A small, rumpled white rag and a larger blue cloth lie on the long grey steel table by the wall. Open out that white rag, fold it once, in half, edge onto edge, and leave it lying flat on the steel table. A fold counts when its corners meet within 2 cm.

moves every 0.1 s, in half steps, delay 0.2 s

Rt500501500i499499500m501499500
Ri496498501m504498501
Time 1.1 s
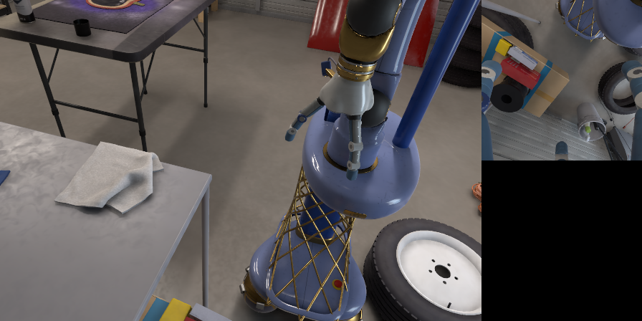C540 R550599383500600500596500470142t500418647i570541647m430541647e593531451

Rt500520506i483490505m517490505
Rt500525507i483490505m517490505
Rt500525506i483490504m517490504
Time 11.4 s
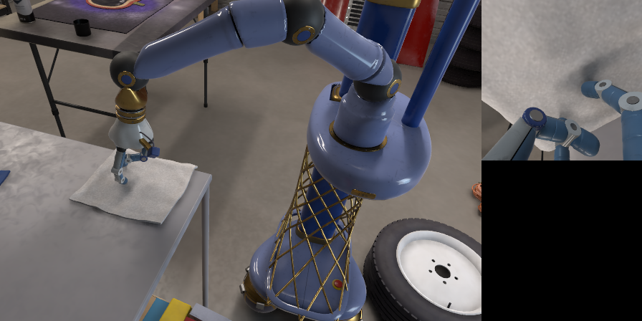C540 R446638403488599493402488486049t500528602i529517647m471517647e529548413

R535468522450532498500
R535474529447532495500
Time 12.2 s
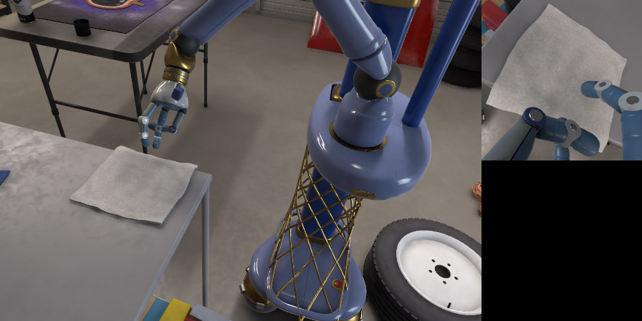C540 R460629419478566428404499529048t500528602i529517647m471517647e532535448

R519552568439500519500
R511570537448500516500
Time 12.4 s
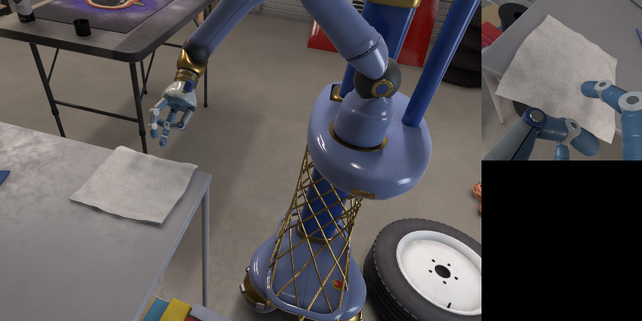C540 R463633427474546415404500529048t500528602i529517647m471517647e526542459

R504578508462500512500
R501552496479500506500
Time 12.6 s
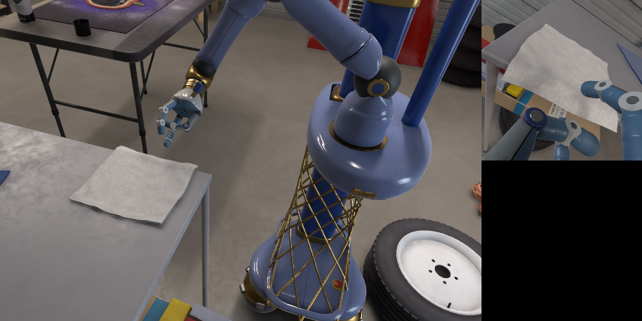C540 R464639431472526408404500529048t500528602i529517647m471517647e520555469

R501518498
hold
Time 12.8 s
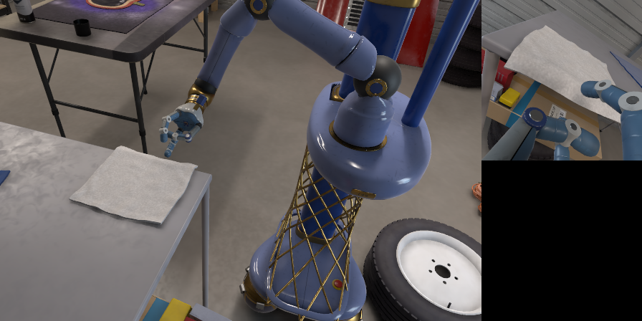C540 R464646431472518406404500529048t500528602i529517647m471517647e517564473

hold
R489500488
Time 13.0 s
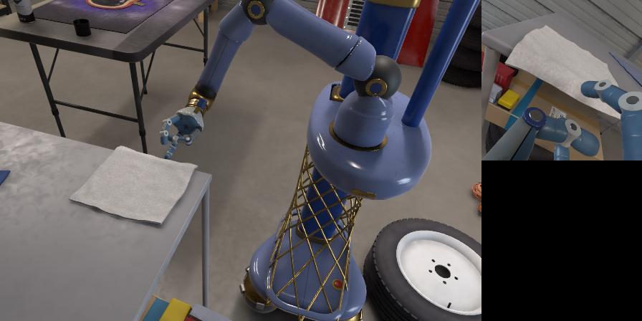C540 R464646431472517406404500529048t500528602i529517647m471517647e517564473

R479500474t500500499
R479500470500498500500
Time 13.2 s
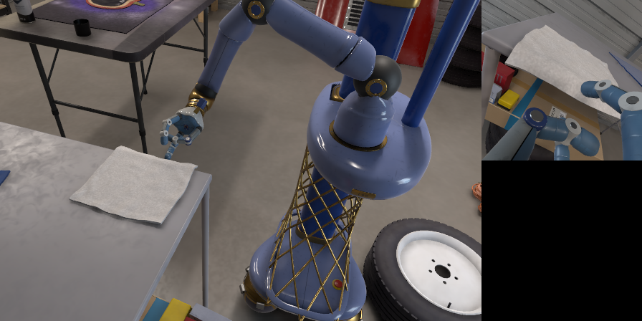C540 R463646430472517406404500529048t500528602i529517647m471517647e516565472

R484500473t500500501
R489500475t500500501
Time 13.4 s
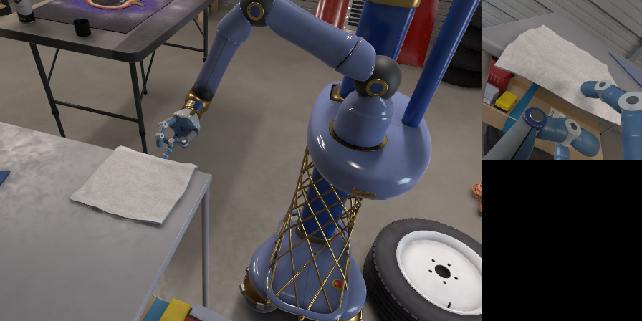C540 R461646426473517405404500528048t500528601i529517647m471517647e515565471

R493500477
R496500486
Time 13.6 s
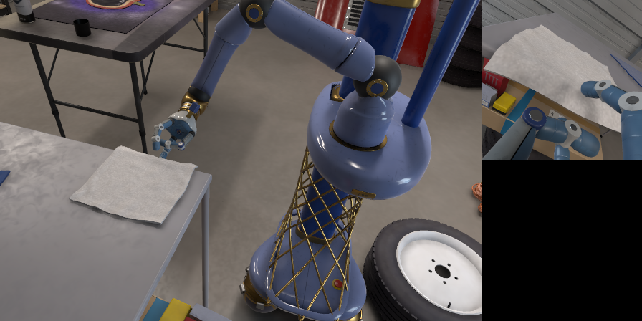C540 R459646423473517405404500528048t500528602i529517647m471517647e515566469

Rt500500499
R500498500
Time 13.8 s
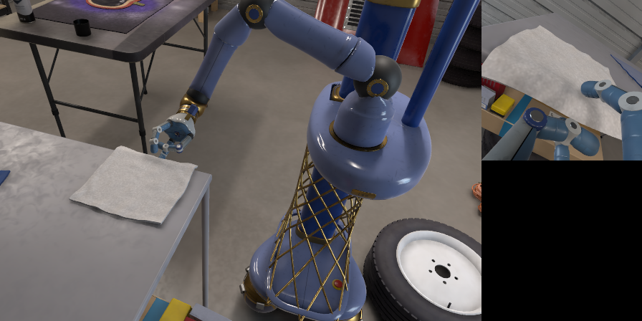C540 R459646422473517405404500528048t500528603i529517647m471517647e515566469

hold
Rt500500501i497499501m503498501
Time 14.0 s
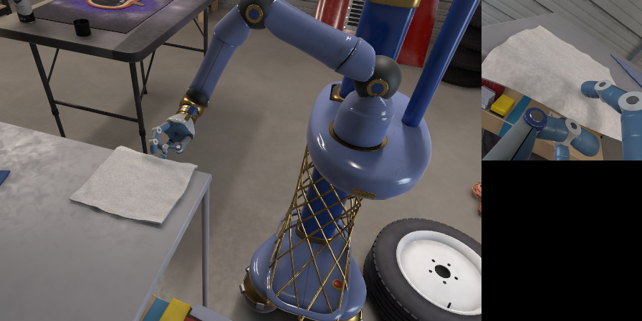C540 R459646422472517405404500528048t500528602i529517647m471517647e515566469

Rm502498501
Ri494497498m506497498
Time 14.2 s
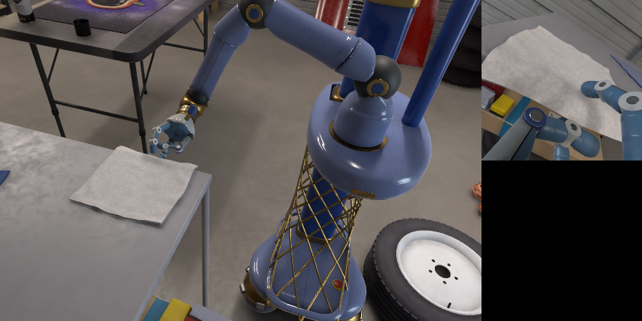C540 R459646422472517405404500528048t500528602i529517647m471517647e515565468

Ri494496498m506497498
Rt500500499i494496498m506497498
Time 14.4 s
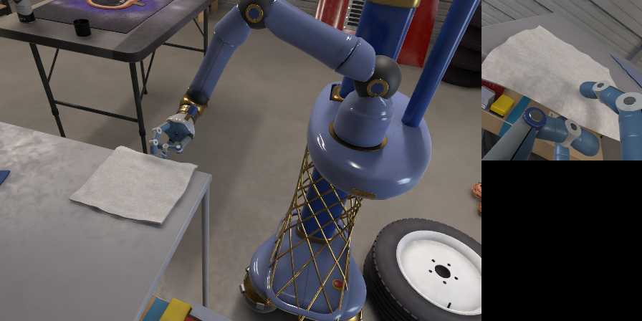C540 R459646422472517405404500528044t500528603i526516647m473515647e515565468

Ri495497499m505497499
Ri495497499m504497499
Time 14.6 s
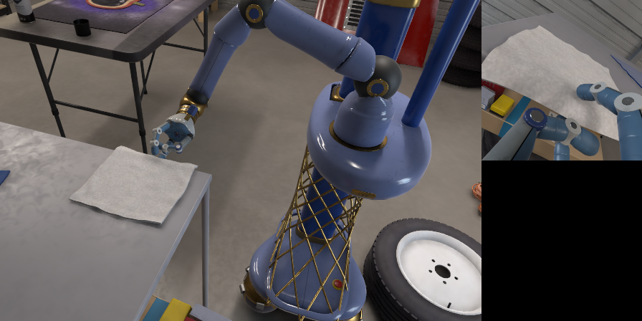C540 R459646422472517405404500528038t500528602i523513645m477513645e515565468

Rt500500501i495497499m504497499
Rt500500501i496497499m504497499
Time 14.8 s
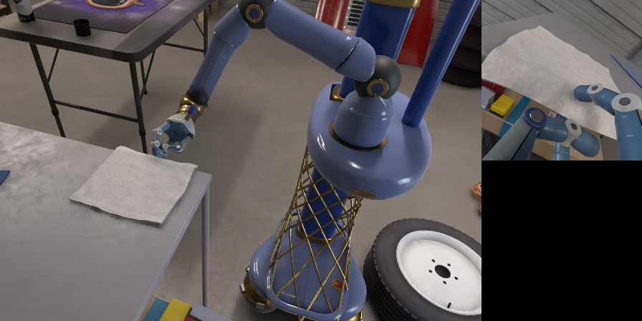C540 R459646422472517405404500528034t500528602i520511645m480512645e515565468

Ri496497499m504498499
Ri496497499m504498499
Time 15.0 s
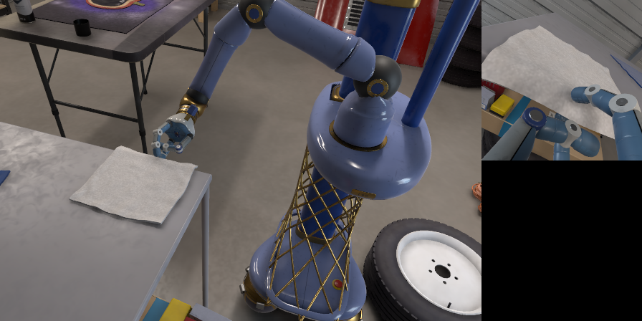C540 R459646422472517405404500528030t500528603i517510644m482510644e515565468

Rt500500499i495498499m504498499
Ri495498499m504498499
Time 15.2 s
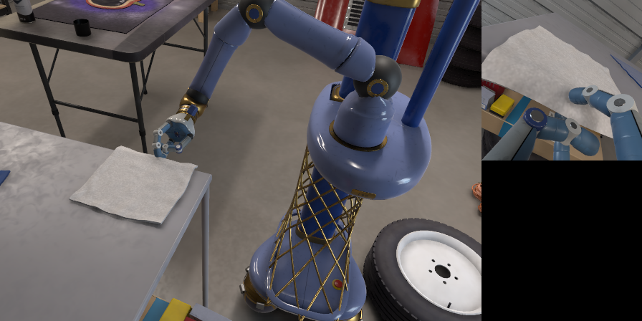C540 R459646422472517405404500528026t500528603i515508644m484509644e515565468

Ri495498498m504498499
Rt500500501i495497498m504498499
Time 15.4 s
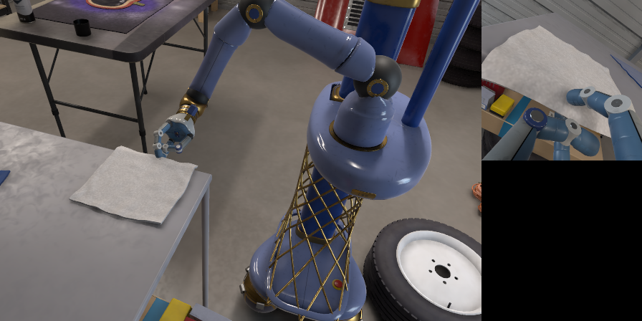C540 R459646422472517405404500528023t500529602i512507643m486508643e515565468

Ri495497498m504498499
Rt500499499i496497498m504498498
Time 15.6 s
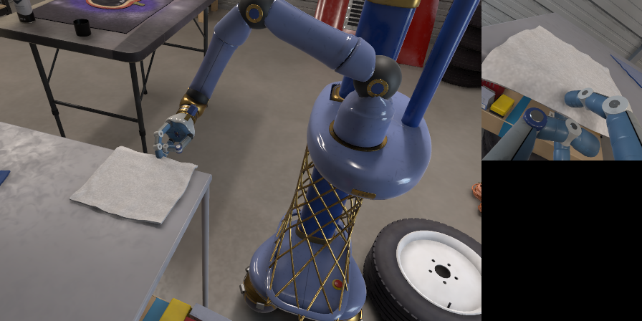C540 R459646422472517405404500528019t500528602i509506642m489507643e515565468

Rt500499499i496498498m504498498
Ri495498498m505498498
Rt500500499
Rt500500498
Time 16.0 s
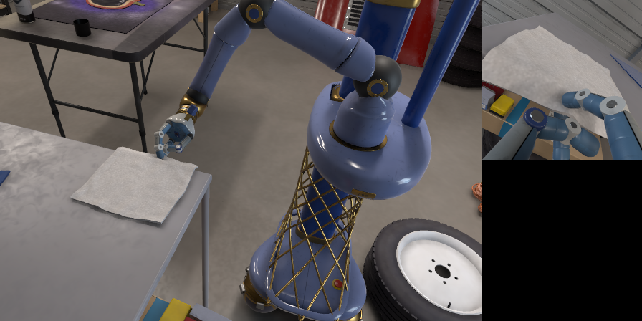C540 R459646422472517405404500528016t500528601i508504642m490505642e515565469

Rt500499499i495498497
Ri494498497m505498498
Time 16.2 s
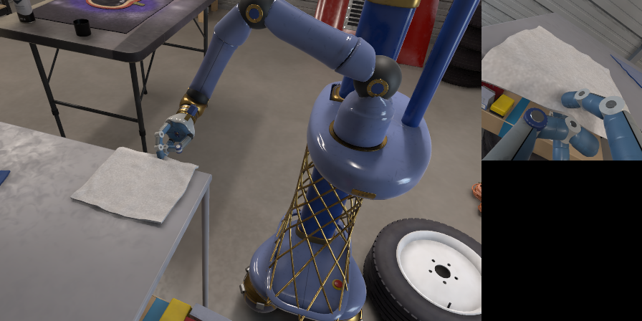C540 R459646422472517405404500528015t500527600i508503642m490504642e515565469

Rt500499499
hold
Rt500500498m506499497
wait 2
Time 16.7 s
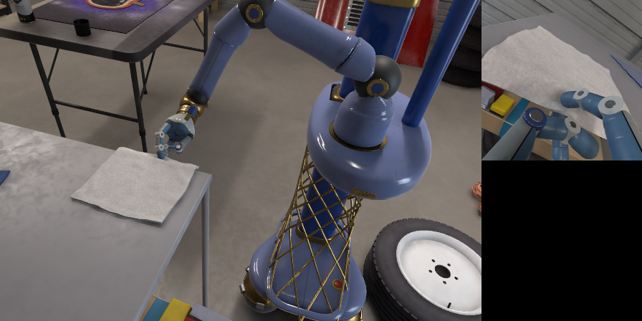C540 R459646422472517405404500528014t500527598i508502642m490503642e515565469

Rt500501500
Rt500501501
hold
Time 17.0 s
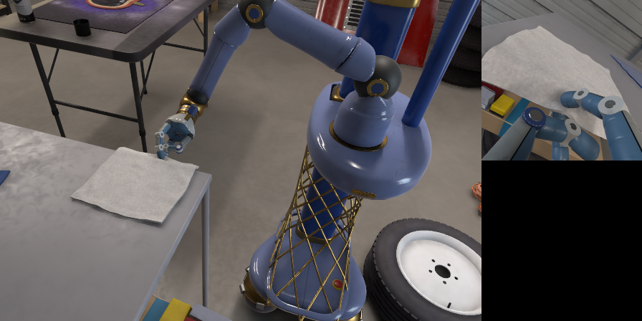C540 R459646422472517405404500528015t500527598i508502642m490503642e515565469

Rt500499499
Rt500499500
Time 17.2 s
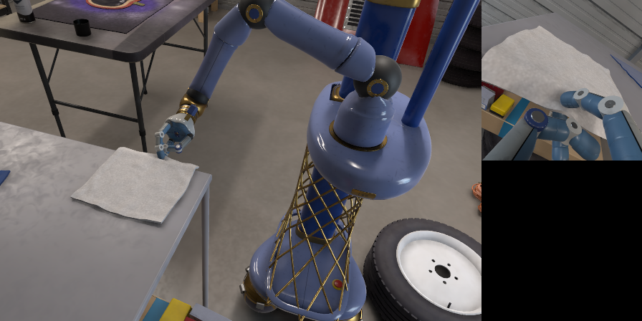C540 R459646422472517405404500528014t500526598i508502642m490503642e515565469

Rt500499500
Rt500500499
hold
R501496498514500496500
R499488497535500491500t500500501
R497480495547498486500
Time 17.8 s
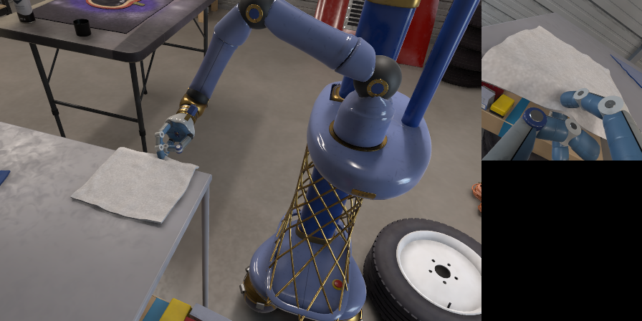C540 R459646422472519406404500528014t500527597i508502642m490503642e515563467

R496476494552500484500t500501502
R496478494554500485500
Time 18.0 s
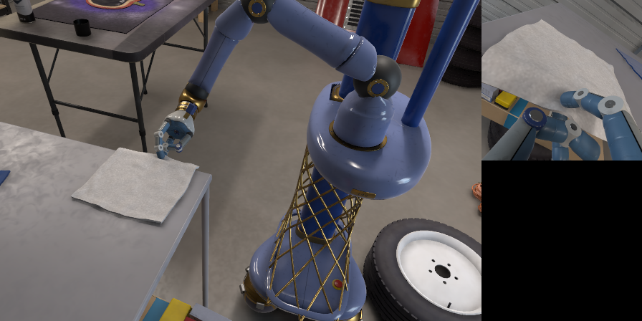C540 R459645421474534410404500528014t500527598i508502642m490503642e518554461

R496478492554500485500t500500499
R497480490552500484500t500499500
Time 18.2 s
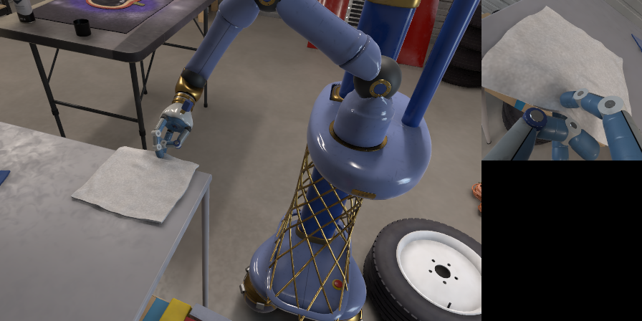C540 R458643421476552418404500528015t500527599i508502642m490503642e523546453

R496480488554500485500t500499500
R494482487554500485500t500499499
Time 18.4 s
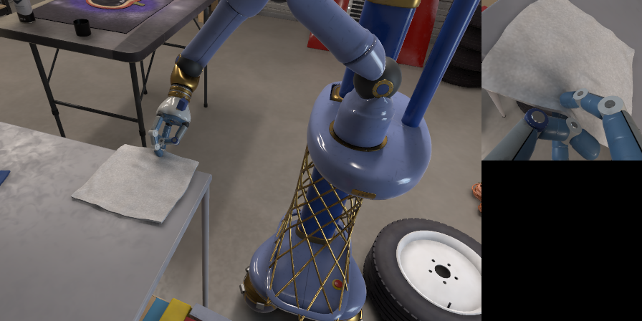C540 R458641421480569430404500528015t500527598i507502641m490503642e527540445

R495484484554500485500
R496486482554498485500t500500499
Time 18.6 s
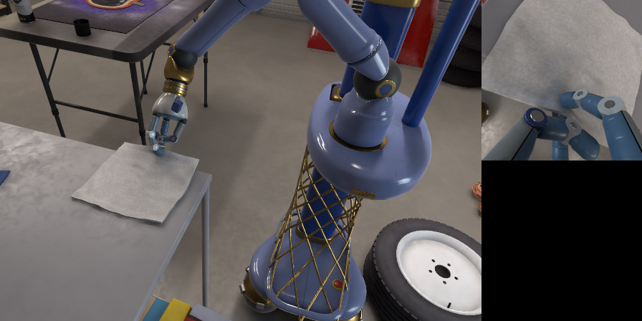C540 R458640420484582445404500528014t500527599i507502641m489503643e530538437

R494486479554498485500t500501500
R496488475554500485500t500501501
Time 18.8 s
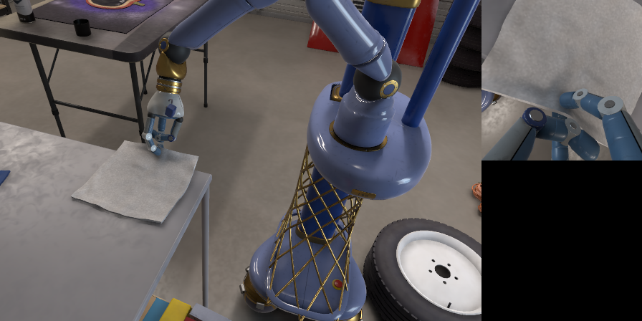C540 R458638419489592462404500528014t500526597i507502641m489503643e532538428

R496488467554500485500t500501502i495499498
R497490453549500485500t500500501
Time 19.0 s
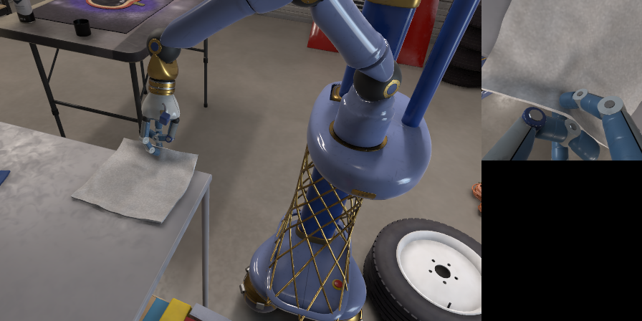C540 R457637417495598481404500528014t500527598i507502641m489503643e533541419

R500496439540500488500t500499499i495499498
R495504435521500494500t500499500
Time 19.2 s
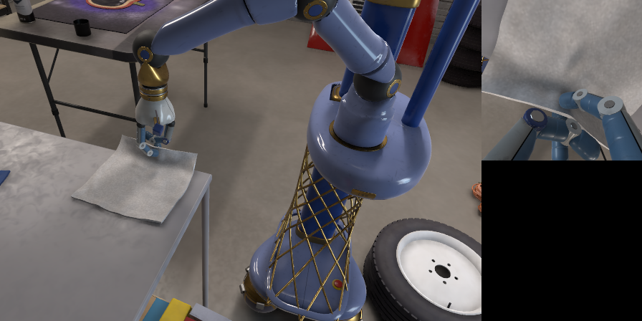C540 R457635414500600500404500528015t500527599i507502641m489503643e533546410

R485512438503500499500t500499499i495499498
R475514443490500503500t500500499
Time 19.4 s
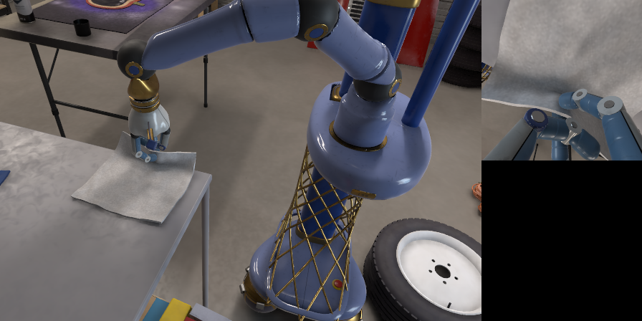C540 R457635407504599513404500528014t500527598i507501641m489503643e532551404

R471512444486500504500
R469510443486500504500
